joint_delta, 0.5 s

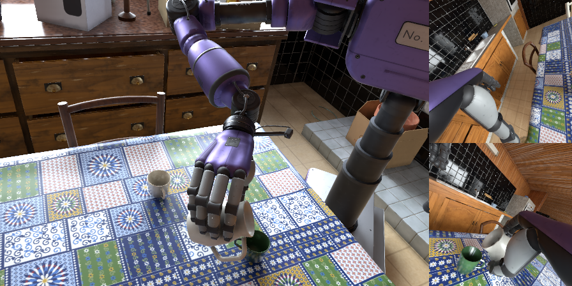R joints 61 74 -79 126 -5 -44 98, 781 -410 870, 53 18 -83, 84 -3 54, 87, tips 27 24 218, 37 132 219, 7 141 219, -22 141 212, -48 136 191. L joints 71 3 -46 100 25 -117 53, 781 -8 1053, 0 0 -100, -100 0 0, 168, tips 26 18 216, 37 -182 218, 7 -183 219, -22 -184 213, -49 -181 180. Torso joints 396. Camera 1336 -330 1546, -76 -21 -61, -36 93 13

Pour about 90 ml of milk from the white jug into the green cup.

R505480490510487451442485t499533495i500485498m500490499r501496500l500500500 L500500500501500500500500
